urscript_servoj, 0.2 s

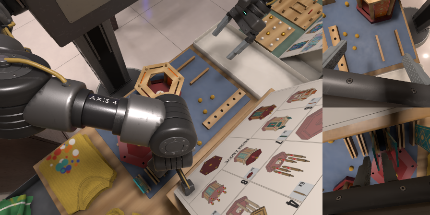R joints 103 6 -120 61 -71 25 145, 643 -145 149, 0 0 -100, 0 -100 0, 22. L joints 108 51 -107 102 -62 37 31, 493 251 230, -15 -54 -83, -88 45 -13, 110. Torso joints 728. Base. Camera 666 -185 703, -28 23 -93, 67 74 -1
servoj([1.7972, 0.1041, -2.0924, 1.0574, -1.2400, 0.4406, 2.5363]) # right
rq_move(205) # right
servoj([1.8865, 0.8876, -1.8605, 1.7871, -1.0792, 0.6508, 0.5436]) # left
rq_move(0) # left
set_torso([0.728])
set_base([0.000, 0.000, 0.0000])

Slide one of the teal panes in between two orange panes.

servoj([1.7868, 0.1063, -2.0889, 1.0620, -1.2338, 0.4270, 2.5417]) # right
servoj([1.8867, 0.8879, -1.8602, 1.7883, -1.0791, 0.6504, 0.5446]) # left
set_base([0.000, 0.000, -0.0001])
